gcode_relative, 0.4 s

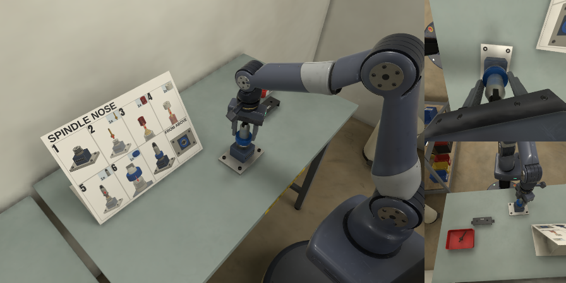R 509 100 116, 0 0 -100, 87 49 0, 54. Base. Camera 66 616 800, 52 -44 -73, -65 -76 0

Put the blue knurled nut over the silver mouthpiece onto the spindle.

G91 G1 X0.3 Y0.4 Z-0.1 A0.0 B0.0 C-47.9 S41.0
